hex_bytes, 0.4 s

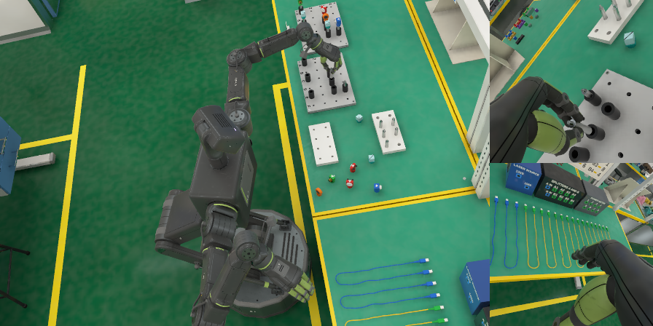R -128 1418 495, 0 100 0, 88 0 -48, 96, tips 15 -12 123, 21 106 124, 4 106 125, -13 107 122, -28 104 102. L 68 1638 1501, 0 100 0, -95 0 30, 5, tips 15 -35 124, 24 -55 126, 6 -56 125, -10 -42 59, -21 -41 54. Camera 1750, -16 83 54, 98 19 0

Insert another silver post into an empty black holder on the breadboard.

8008008008008008000008008008008008008008008008008008008008008008007EF7F289F800800800FFF800800800800800800800800800800800800800800800
